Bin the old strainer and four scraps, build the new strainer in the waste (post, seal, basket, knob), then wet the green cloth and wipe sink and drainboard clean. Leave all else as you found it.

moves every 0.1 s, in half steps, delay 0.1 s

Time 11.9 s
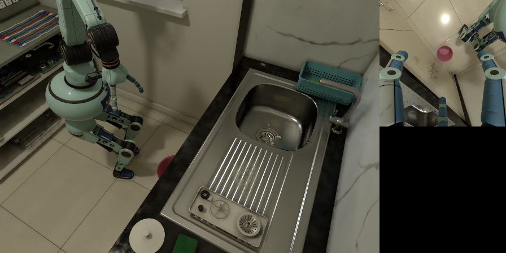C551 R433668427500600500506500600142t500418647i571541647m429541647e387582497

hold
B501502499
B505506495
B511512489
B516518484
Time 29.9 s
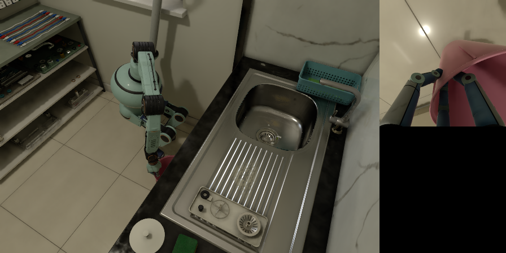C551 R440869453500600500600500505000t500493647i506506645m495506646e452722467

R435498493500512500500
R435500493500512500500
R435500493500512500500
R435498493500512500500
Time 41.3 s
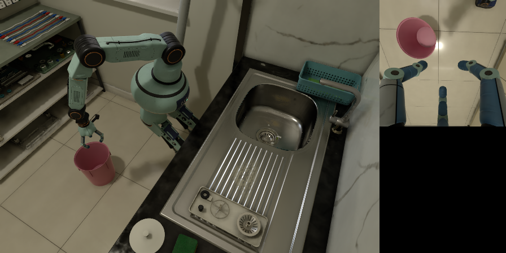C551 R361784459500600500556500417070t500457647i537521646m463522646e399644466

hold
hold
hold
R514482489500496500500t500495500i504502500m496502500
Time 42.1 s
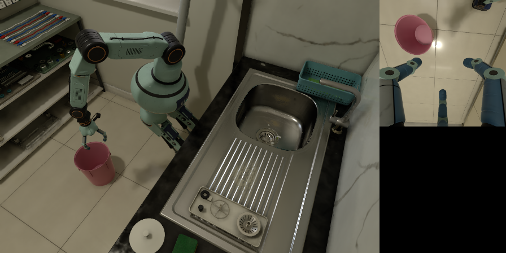C551 R368775452500600500561500421095t500444647i548528647m452528647e404636463

R559422450502486499500
R561424453501486497500
R561426453499486498500
R560428452499486498500
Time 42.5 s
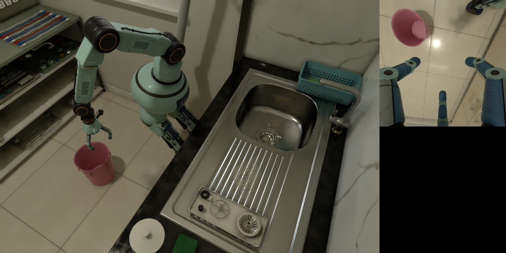C551 R381758442499600500569500428100t500442647i550529647m450529646e419621458

R557430451502486499500
R561428451502486499500
R563426454499486498500
R566426459499486498500
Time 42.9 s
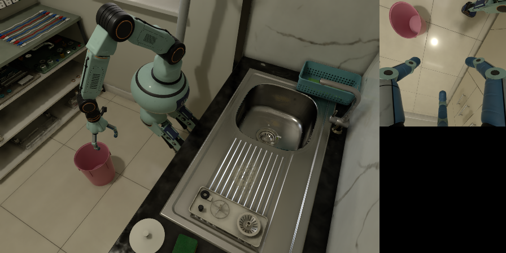C551 R395742431499600500577501436100t500442647i550529647m450529646e435609457

R569430463499484498500
R573430467501484497500
R577432469501482497500
R579436475498480497500
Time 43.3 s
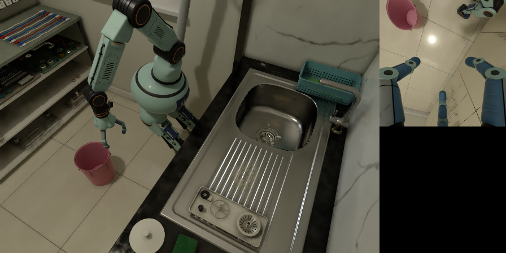C551 R410726423500600500584500445100t500442647i550529647m450529646e451599461

R582440480496478493500
R587442484496476493500
R589446485494476494500
R591448488494476494500
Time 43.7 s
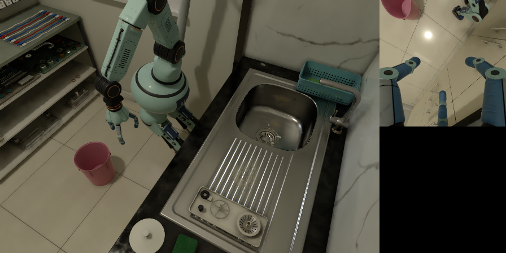C551 R429712419503600497592496461100t500442647i550529647m450529646e466591469

R591452491496476493500
R595452491496476493500
R599454493496476493500
R599458498496476493500
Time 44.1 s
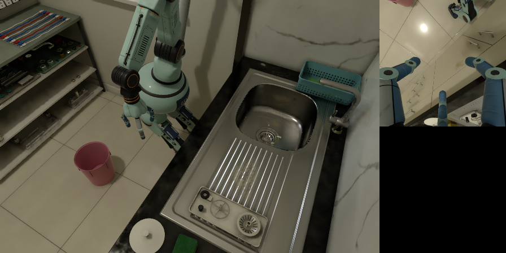C551 R450701417507600494597492478100t500442647i550529647m450529646e478585479

R600462502495476491500
R600468509495476491500
R600472514496476493500
R598478518494478494500
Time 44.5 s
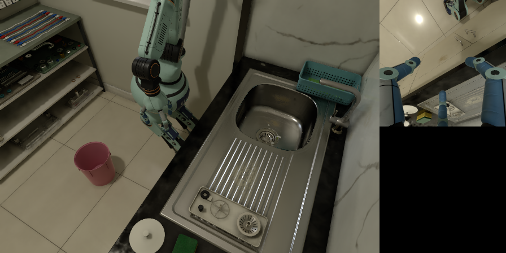C551 R473693418512599492599488497100t500442647i550529647m450529646e486582490

R600480521493478493500
R598484522493480493500
R600488525493484493500
R604494528490484492500
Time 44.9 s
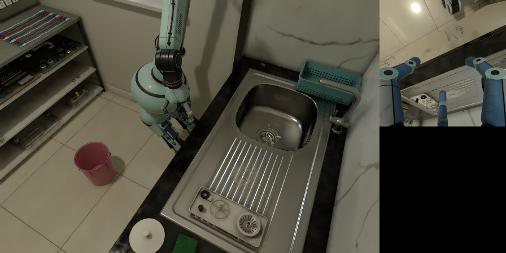C551 R495689423517598489598484513100t500442647i550529647m450529646e490580501

R607500533490484492500
R605502537493484493500
R603504538493484493500
R600506537491484494500
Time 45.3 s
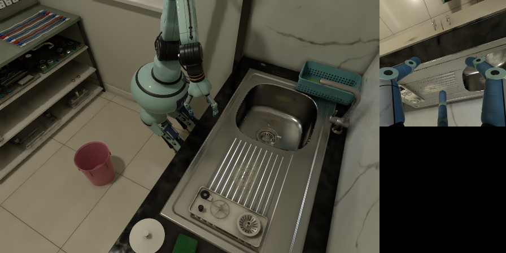C551 R518689431523596486595482526100t500442647i550529647m450529646e489579509

R600508537491484494500
R601508534493484493500
R604508535493484493500
R602508536493484493500
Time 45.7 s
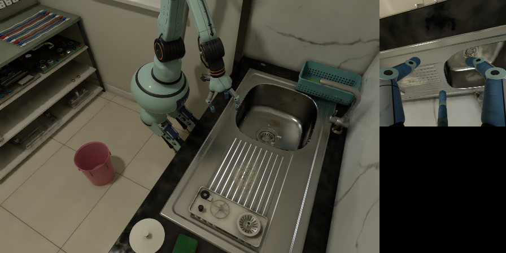C551 R540690439528594483590480538100t500442647i550529647m450529646e488579510

R603508538491482494500
R605508537491482494500
R599506535493484493500
R579504529496488493500
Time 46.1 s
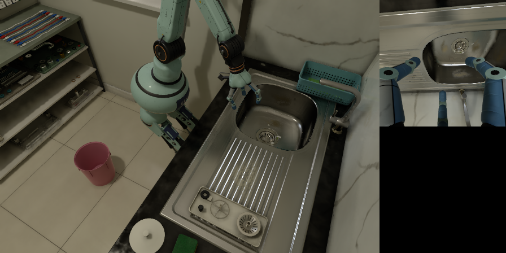C551 R563692447534592481584480551100t500442647i550529647m450529646e491580506

R553504521497492495500
R530502510
R508500502499498498500
hold
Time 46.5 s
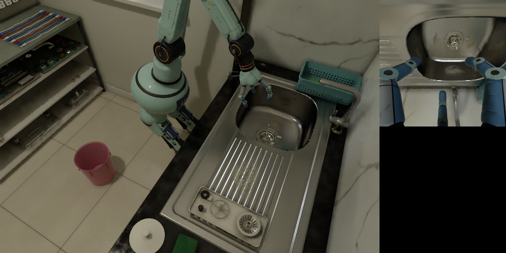C551 R573692451537591480581479555100t500442647i550529647m450529646e495581503

R500500500
R504504500
R519516500503500505500
R537530503506500510500
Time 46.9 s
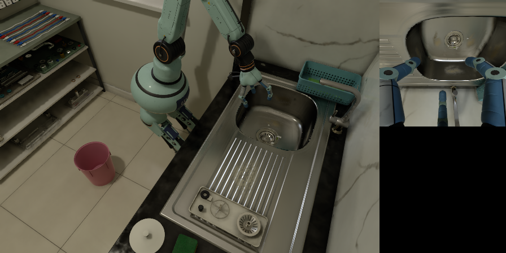C551 R573693451537591480580479556100t500442647i550529647m450529646e495581503

R557546505509500518500
R571558508511500522500
R576566510512500523500
R572566507513500520500
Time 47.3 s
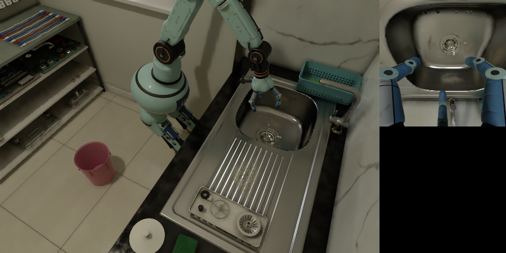C551 R586704453523596487583487554100t500442647i550529647m450529646e510587495

R569568505513500520500
R562572502510500520500
R548570498507500515500
R537570496504500507500
